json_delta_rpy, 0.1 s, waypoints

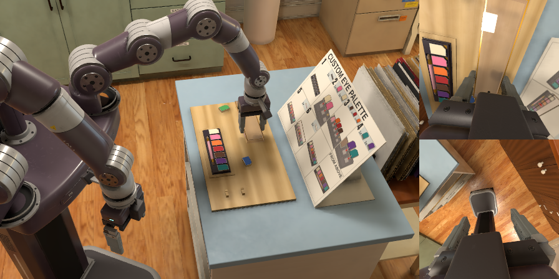R 324 -131 247, 0 0 -100, 0 -100 0, 94. L 441 470 60, 0 0 -100, 85 52 0, 59. Base. Camera 702 -605 1153, -25 64 -73, 93 36 0

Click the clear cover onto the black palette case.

{"right": {"position": {"x": 0.4, "y": -0.4, "z": -0.1}, "rotation": {"roll": 0.1, "pitch": -0.1, "yaw": 0.0}}, "left": {"position": {"x": -34.9, "y": -73.3, "z": 2.6}, "rotation": {"roll": 0.0, "pitch": 0.1, "yaw": -0.1}, "grip": 0.52}, "base": {"forward": 0.0, "left": -0.1, "turn_left": 0.0}}
